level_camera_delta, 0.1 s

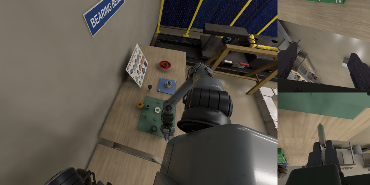R 226 824 47, 8 77 -64, 98 5 18, 10. L -114 525 -222, 33 76 -56, 52 35 78, 94. Base. Head -66 60. Camera 1765, 0 87 50, 100 0 0

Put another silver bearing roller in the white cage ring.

R511483558511476507490 L500500501 E500500
